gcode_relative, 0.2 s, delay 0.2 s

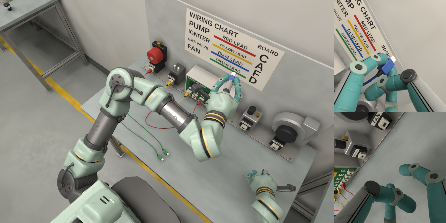R 585 -225 1008, 70 25 -67, -63 -22 -75, 36, tips 0 29 102, 22 12 146, -22 12 147. L 578 35 1404, 94 34 -3, 3 1 100, 22, tips 0 -28 103, 14 -5 150, -13 -4 149. Base. Camera 155 -128 1896, 35 39 -85, 71 -71 -3

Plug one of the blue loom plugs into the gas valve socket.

T1 G91 G1 X0.0 Y0.0 Z0.0 A0.0 B0.0 C0.0 S36.6
T2 G91 G1 X0.0 Y0.0 Z0.0 A0.0 B0.0 C0.0 S7.3
